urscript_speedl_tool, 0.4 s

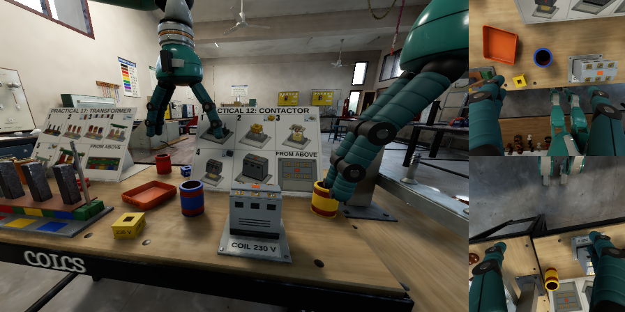R 168 62 120, 0 100 0, -96 0 27, 126, tips 0 -75 146, 12 74 147, -12 74 147. L -103 38 334, 0 100 0, 96 0 -26, 126, tips 0 75 145, 12 -74 147, -12 -74 147. Base. Camera 250, 0 27 96, 100 0 0

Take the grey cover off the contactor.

speedl(in_tool([-0.053, 0.059, 0.014, 0.00, 0.01, -0.62]), a=5) # right
rq_move(15) # right
set_thumb([0.000, 0.024, 0.008]) # right
set_index([0.000, -0.017, 0.005]) # right
set_middle([0.000, -0.017, 0.005]) # right
speedl(in_tool([-0.003, -0.015, 0.030, 0.00, 0.00, -0.63]), a=5) # left
rq_move(13) # left
set_thumb([0.000, -0.020, 0.006]) # left
set_index([0.000, 0.014, 0.006]) # left
set_middle([0.000, 0.014, 0.006]) # left
set_base([0.000, 0.000, 0.000])
